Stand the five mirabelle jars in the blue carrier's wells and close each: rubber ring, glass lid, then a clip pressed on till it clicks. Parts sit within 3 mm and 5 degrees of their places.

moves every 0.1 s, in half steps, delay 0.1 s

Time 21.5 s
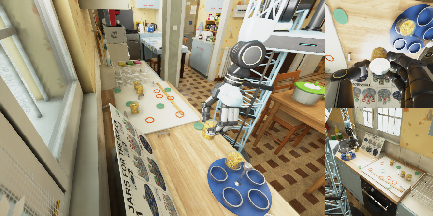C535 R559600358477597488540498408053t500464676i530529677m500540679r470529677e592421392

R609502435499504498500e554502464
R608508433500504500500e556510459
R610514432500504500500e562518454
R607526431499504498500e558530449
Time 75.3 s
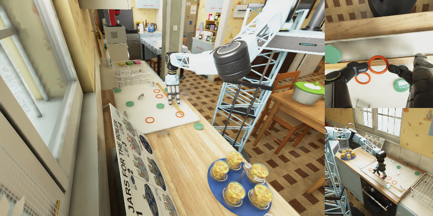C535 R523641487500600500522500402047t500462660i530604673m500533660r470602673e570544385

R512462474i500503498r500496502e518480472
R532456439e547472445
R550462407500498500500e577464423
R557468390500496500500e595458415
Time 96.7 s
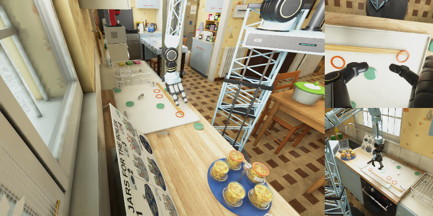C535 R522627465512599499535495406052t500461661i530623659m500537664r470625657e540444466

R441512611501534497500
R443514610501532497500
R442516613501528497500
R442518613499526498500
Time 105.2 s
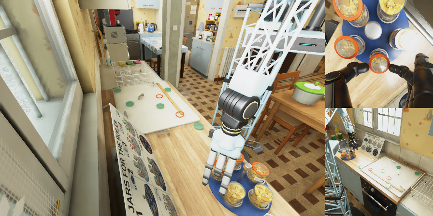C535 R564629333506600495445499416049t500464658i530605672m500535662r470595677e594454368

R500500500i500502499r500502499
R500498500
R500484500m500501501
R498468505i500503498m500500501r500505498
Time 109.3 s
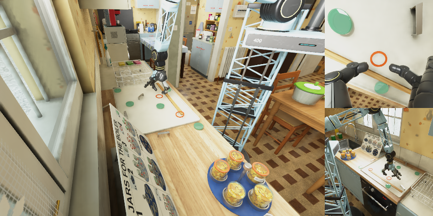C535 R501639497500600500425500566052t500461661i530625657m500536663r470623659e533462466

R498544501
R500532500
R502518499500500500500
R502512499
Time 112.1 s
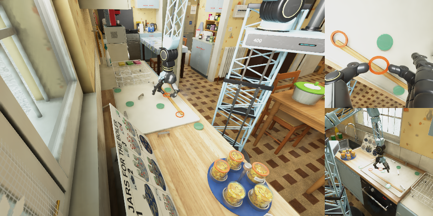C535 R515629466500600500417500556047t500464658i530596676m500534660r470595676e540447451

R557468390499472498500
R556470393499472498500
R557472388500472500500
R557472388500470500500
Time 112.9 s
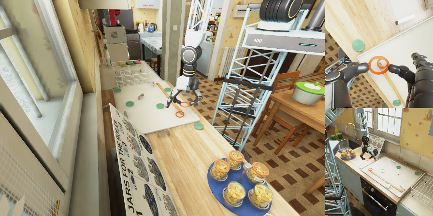C535 R539616418500600500401500516047t500464658i530596676m500534660r470595676e560432417

R555478394499468498500e574482422
R553478394499468498500e574484431
R553480394500468500500e580488430
R556480391500468500500e588488429
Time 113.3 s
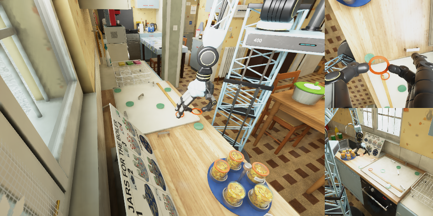C535 R551611394500600500400500492047t500464658i530596676m500534660r470595676e576428399

R557480388500468500500e593494429
R557482388500468500500e593498433
R556486386500468500500e591504440
R556488386500470500500e588508447
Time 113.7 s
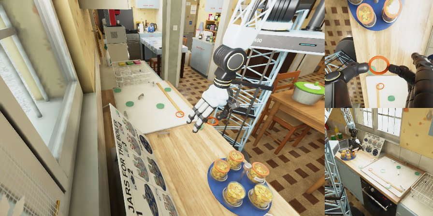C535 R562607370500600500405500468047t500464658i530596676m500534660r470595676e596427384

R558490386500472500500
R558492386498474501500
R558496386498474501500
R556502386500476500500
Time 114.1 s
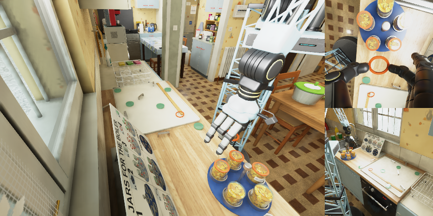C535 R574605345500600500414500449047t500464658i530596676m500534660r470595676e614429373

R556508386500478500500
R555522389498480501500
R553536394498482501500
R541556417498486501500
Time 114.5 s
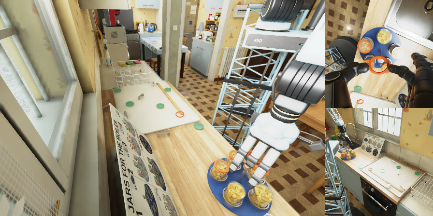C535 R586607321500600501424500435047t500464658i530596676m500534660r470595676e627437363

R527572444498492501500
R512568473
R503550492
R498528501497500499500
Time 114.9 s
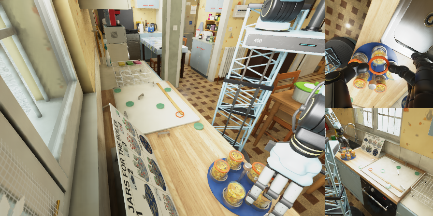C535 R593620308500600501429501430047t500464658i530596676m500534660r470595676e632452355

R499514503
hold
hold
hold
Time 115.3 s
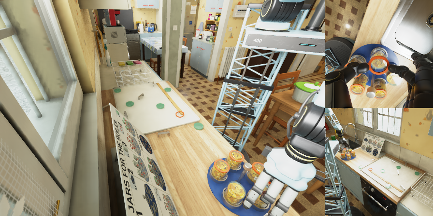C535 R593624307500600500429500430047t500464658i530596676m500534660r470595676e630455354

R498512501
R498524501
R500526500
R500520500
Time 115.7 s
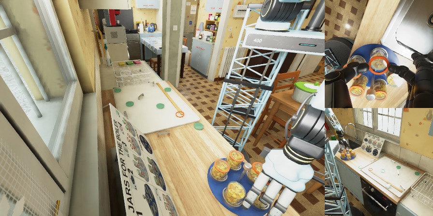C535 R593627308500600500429500430047t500464658i530596676m500534660r470595676e629457354

R501516502
R500514500t500503499i500499500m500496499
R500504500t500501500m500498500
R500500500t500500501i500501500m500501501
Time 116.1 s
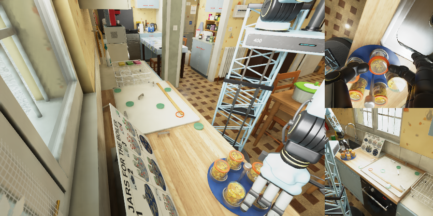C535 R593630308500600500429500430047t500463658i530596676m500533659r470595676e628460353

Rt500500501i500501500
Rm500502502
Rt500499502m500502502
Rt500498504m500503503
R498498501
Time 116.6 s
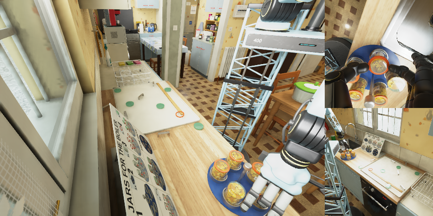C535 R593630307500600500429500430048t500463659i530596676m500534661r470595676e628459353

R499486503e512490501
R499472503t500497502e515478504
R499450507t500500499i500510494m500500501r500511494e510458513
R490436522501504502500t500499500i500516490m500501502r500517491e506442522
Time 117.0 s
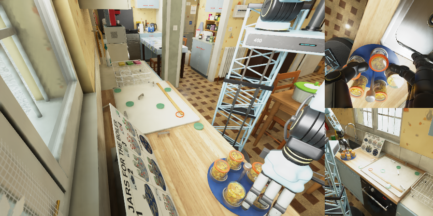C535 R593625308500600500429500430053t500461662i530596676m500537663r470595676e630457353

R473442556503512501500t500498502i500520487m500503504r500519489e493440528
R459458589503520501500i500518488r500515490
R452476606503526501500i500513491
R449488609505530502500i500507494m500500501r500506495
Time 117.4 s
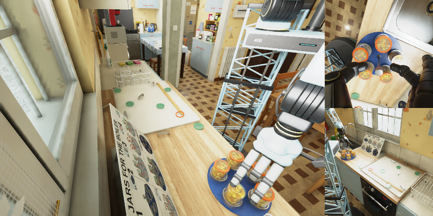C535 R587615322499600501422500438057t500459664i530619662m500540667r470617664e628444359

R452500610507534501500i500503497r500505495
R451504608505538502500i500503498r500505496
R450508611507540501500t500499500i500503497
R448510612507542501500i500503497r500503497
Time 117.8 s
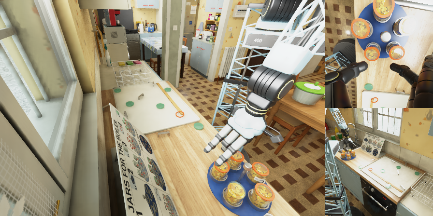C535 R576614345498600504408500460058t500459665i530622659m500540668r470620662e618439365

R449512609507544501500i500502498r500505496
R451514608507544501500
R451516608507544501500
R451518608506544499500r500504496e442518518
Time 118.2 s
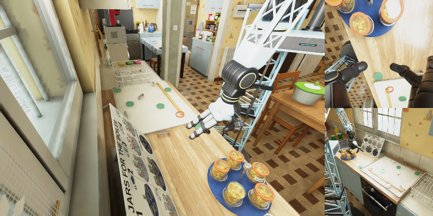C535 R566617369500600509400501492058t500458665i530624657m500540668r470622659e606439370

R451518608506544499500e438520522
R451518608508544498500e431522527
R448520607506542499500r500504496e425524532
R449522609505538497500
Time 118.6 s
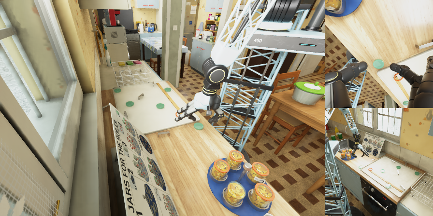C535 R555621393505599513403501525059t500458665i530625657m500540668r470622660e592442375

R451524608505536497500
R450524607504534498500
R450528607504528498500
R451530604504524498500
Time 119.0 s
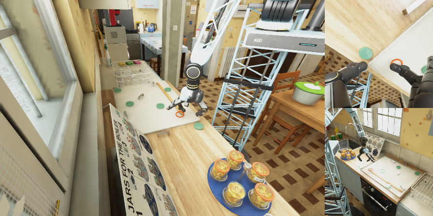C535 R545627416510598514413502550059t500458665i530625657m500540668r470622660e575448385

R457532594502516499500
R463532578502510499500
R475530556
R487526530
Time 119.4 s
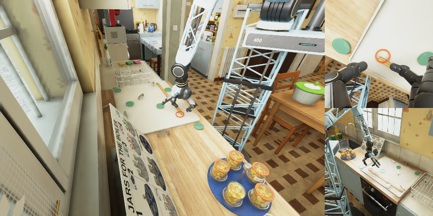C535 R536634435513598514419502559059t500458665i530625657m500540668r470622660e559456397

R496518511
R499508503
hold
hold
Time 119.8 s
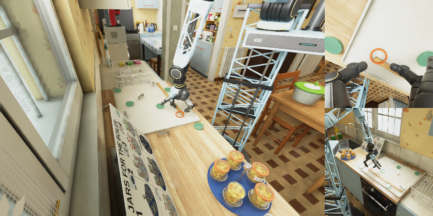C535 R535637438513598515419502559059t500458665i530625657m500540668r470622660e555460400

R501526497497500503500
R498552496495500504500
R497552499
R499534498
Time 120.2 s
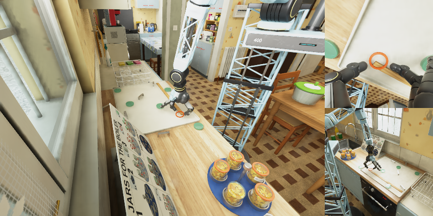C535 R535644438511598513419502559059t500458665i530625657m500540668r470622660e552463404

R503518497499500503500
R502514499t500500501
hold
Rt500502499m500497498r500503497
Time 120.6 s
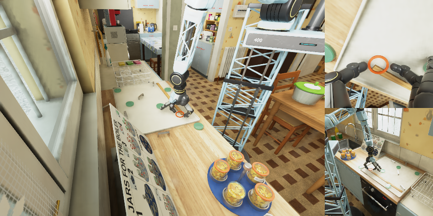C535 R535646437510599512419501559059t500458664i530625657m500540666r470622660e549466406

R502514499500500500500t500505494m500494494
R500512500
Rt500505496m500495496
R498500501t500501502m500499500
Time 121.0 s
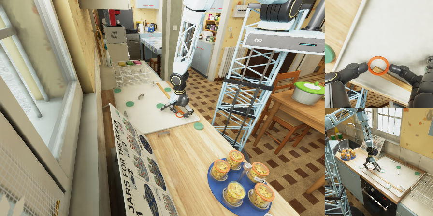C535 R535648437511599512419502559050t500462659i530625657m500535661r470621660e548467408

Rt500500505i500497503m500497501r500502498
R500496500t500501505i500493506m500495500r500498502
Rt500502502i500493506m500494497r500496503
R501498502t500504499i500492506r500495504
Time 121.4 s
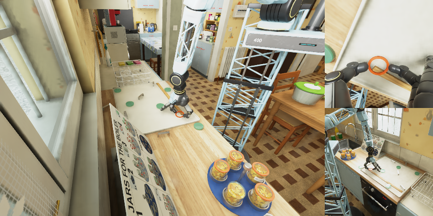C535 R535647437510599512419501559050t500461662i530621660m500534662r470619662e549466407

R503494501i500492506r500496503
R502488499t500506495i500492506m500495499r500494504
R500480500t500504496i500492506m500495499
R500478500i500492505m500494498r500495504
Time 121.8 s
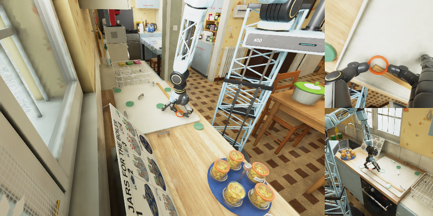C535 R535645437510599512419501559047t500463660i530613666m500533660r470613667e549465407

R500484500i500492505m500492497r500493505
Ri500492505
Ri500492505r500499501
hold
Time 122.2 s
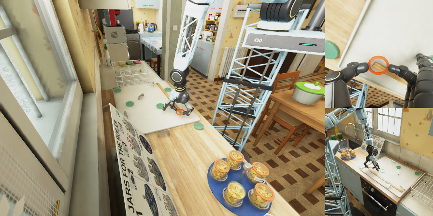C535 R535642437510599512419501559047t500463659i530604672m500533660r470604673e550462406

R502496499
R502476495e518482483
R505454482r500501499e535462471
R516442449500496500500
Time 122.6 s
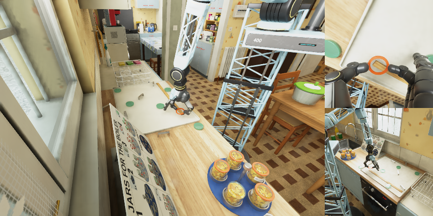C535 R535639436510599512419501559047t500463659i530599675m500533660r470607671e552461405

R524440418500490500500
R530446398498484501500
R531454391498480501500
R531460391498476501500
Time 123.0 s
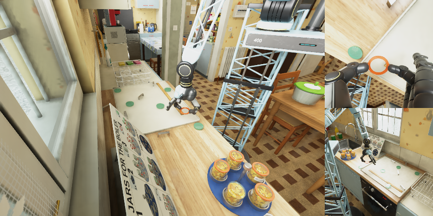C535 R540627418508599512415501552047t500463659i530599675m500533660r470603674e566450393

R533464390496472502500
R534466387496470502500
R532468388496468502500
R532472388495468503500
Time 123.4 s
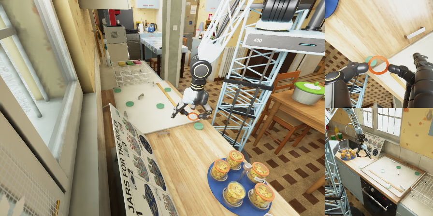C535 R546619394505599511406501533047t500463659i530599675m500533660r470603674e584443381

R532474388494468501500
R532474387494466501500e571488467
R533478386494466501500
R533480386494466501500
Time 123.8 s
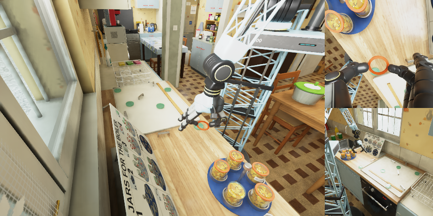C535 R553613370501600507400501508047t500463659i530599675m500533660r470603674e600439373

R532482387496466500500
R532486387496468500500
R533490386493470499500
R533494384493472499500
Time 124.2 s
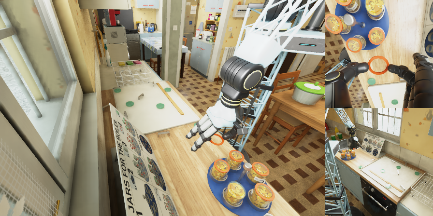C535 R560610345500600504401500484047t500463659i530599675m500533660r470603674e612439367

R531500385496474500500
R531512385496478500500
R533526390496482500500
R524546414497486499500
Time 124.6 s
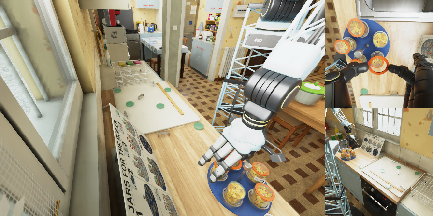C535 R567611320500600502406500466047t500463659i530599675m500533660r470603674e619445361

R515560442497492499500e506566471
R506558471
R502544490
R499524503
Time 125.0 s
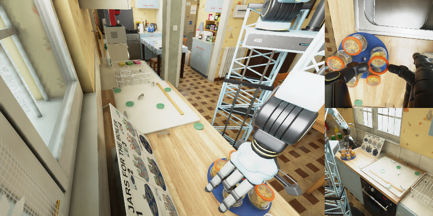C535 R570622309500600501408501461047t500463659i530599675m500533660r470603674e622459355

R499510503
hold
hold
hold
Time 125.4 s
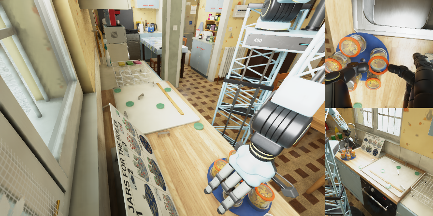C535 R570625309500600500408500461047t500463659i530599675m500533660r470603674e621461354

hold
hold
R500508500
R498514501
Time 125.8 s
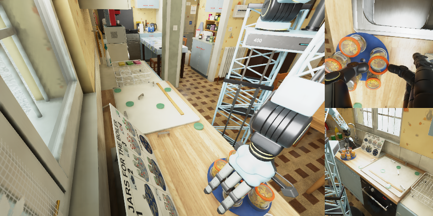C535 R570625309500600500408500461047t500463659i530599675m500533660r470603674e621461354

R498518501
R500518500
R500516500
R500514500t500503499m500494497r500504498
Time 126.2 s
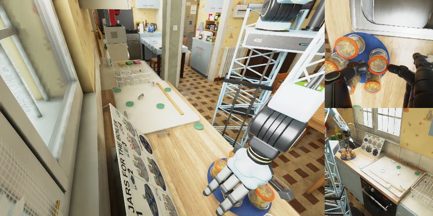C535 R570629309500600500408500461047t500463659i530599675m500533660r470603674e620464354

R501506502t500501500m500498499r500502499
R501498502t500500501m500501500r500499500
Rt500499500r500498501
R500498500t500499501m500502500
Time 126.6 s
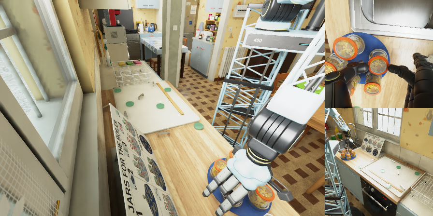C535 R570629309500600500408500461048t500462660i530599675m500533660r470603673e619465353

Rt500498503i500508495m500504504r500507496
Rt500499502i500515491r500514490
R500496500i500516490r500516489
R500484500i500514490r500510492
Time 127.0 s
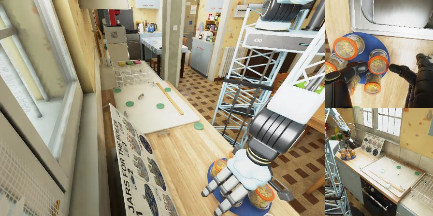C535 R570629309500600500408500461053t500461662i530610669m500537664r470611668e619465353

R501466502i500508493
R499442503i500505496r500505496
R498426510i500505496r500505496
R496430544r500505496
